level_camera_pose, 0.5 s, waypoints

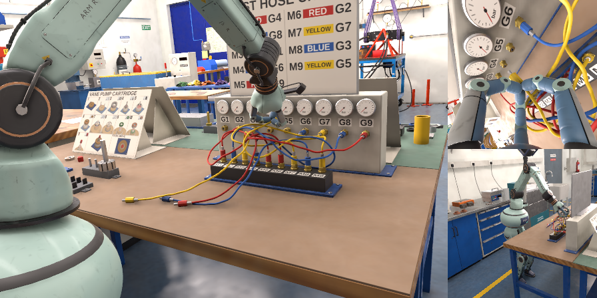R 122 203 1047, 12 75 65, -45 63 -63, 3, tips 0 -9 129, 10 2 133, -9 1 134. Base. Camera 1179, -2 25 97, 100 9 0
R530551512512575565455563437003t500500500i500500500m500500500 B500500500

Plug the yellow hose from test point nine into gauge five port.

R536563520519573565448564443000t500502499i488497492m514496491
